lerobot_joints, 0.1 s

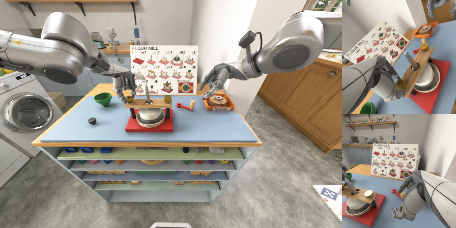R joints 116 85 -95 121 -83 42 -101, 519 -112 183, 0 58 -82, 100 -1 0, 28, tips 14 20 134, 17 81 135, 6 47 80, -11 44 71. L joints 133 81 -115 137 86 -47 58, 532 177 145, 0 1 -100, -89 46 1, 11, tips 16 -32 134, 16 -72 135, 7 -48 69, -11 -45 61. Torso joints 554. Camera 139 2 384, 77 1 -63, 2 -100 0
{"right_j1.pos": 116.4, "right_j2.pos": 84.6, "right_j3.pos": -94.7, "right_j4.pos": 120.9, "right_j5.pos": -82.7, "right_j6.pos": 41.6, "right_j7.pos": -101.5, "right_grip.pos": 27, "right_thumb_x.pos": 13.5, "right_thumb_y.pos": 19.8, "right_thumb_z.pos": 134.2, "right_index_x.pos": 16.6, "right_index_y.pos": 81.3, "right_index_z.pos": 135.2, "right_middle_x.pos": 6.3, "right_middle_y.pos": 47.0, "right_middle_z.pos": 80.0, "right_ring_x.pos": -10.6, "right_ring_y.pos": 43.5, "right_ring_z.pos": 71.1, "left_j1.pos": 132.9, "left_j2.pos": 81.3, "left_j3.pos": -115.0, "left_j4.pos": 137.3, "left_j5.pos": 86.3, "left_j6.pos": -46.7, "left_j7.pos": 57.6, "left_grip.pos": 11, "left_thumb_x.pos": 15.6, "left_thumb_y.pos": -32.4, "left_thumb_z.pos": 134.1, "left_index_x.pos": 15.9, "left_index_y.pos": -72.3, "left_index_z.pos": 135.3, "left_middle_x.pos": 7.0, "left_middle_y.pos": -47.7, "left_middle_z.pos": 68.9, "left_ring_x.pos": -11.1, "left_ring_y.pos": -45.4, "left_ring_z.pos": 61.2, "t1.pos": 553.9}

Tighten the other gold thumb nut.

{"right_j1.pos": 116.4, "right_j2.pos": 84.5, "right_j3.pos": -94.7, "right_j4.pos": 120.8, "right_j5.pos": -82.7, "right_j6.pos": 41.6, "right_j7.pos": -101.5, "right_grip.pos": 27, "right_thumb_x.pos": 13.7, "right_thumb_y.pos": 20.3, "right_thumb_z.pos": 134.3, "right_index_x.pos": 16.5, "right_index_y.pos": 81.1, "right_index_z.pos": 135.2, "right_middle_x.pos": 6.2, "right_middle_y.pos": 47.2, "right_middle_z.pos": 79.3, "right_ring_x.pos": -10.6, "right_ring_y.pos": 43.7, "right_ring_z.pos": 70.8, "left_j1.pos": 127.8, "left_j2.pos": 82.9, "left_j3.pos": -108.6, "left_j4.pos": 130.8, "left_j5.pos": 108.8, "left_j6.pos": -41.6, "left_j7.pos": 17.5, "left_grip.pos": 0, "left_thumb_x.pos": 15.6, "left_thumb_y.pos": -42.5, "left_thumb_z.pos": 131.0, "left_index_x.pos": 17.7, "left_index_y.pos": -61.7, "left_index_z.pos": 132.8, "left_middle_x.pos": 7.0, "left_middle_y.pos": -48.7, "left_middle_z.pos": 67.9, "left_ring_x.pos": -11.1, "left_ring_y.pos": -45.7, "left_ring_z.pos": 60.6, "t1.pos": 553.7}
